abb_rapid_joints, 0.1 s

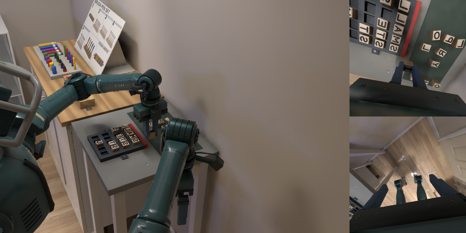R joints 100 18 -72 80 -83 113 -115, 478 -65 169, 0 0 -100, 0 -100 0, 110. L joints 81 64 -64 99 -92 108 -30, 449 359 69, 1 1 -100, 90 44 1, 23. Torso joints 301. Base. Camera 359 -667 837, 14 82 -56, 99 -14 3
T_ROB_R: MoveAbsJ [100.5,18.0,-71.6,80.2,-83.2,112.8,-114.8], vmax, fine, tool0;
T_ROB_R: g_MoveTo 110.0;
T_ROB_L: MoveAbsJ [80.9,64.3,-63.8,99.4,-91.7,108.2,-30.1], vmax, fine, tool0;
T_ROB_L: g_MoveTo 22.9;
Set_torso [300.6];
Set_base [0.0,0.0,0.0];

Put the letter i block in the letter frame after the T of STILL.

T_ROB_L: MoveAbsJ [78.9,72.4,-61.9,109.0,-87.6,107.4,-29.2], vmax, fine, tool0;
T_ROB_L: g_MoveTo 13.9;
Set_base [-0.1,0.0,0.0];
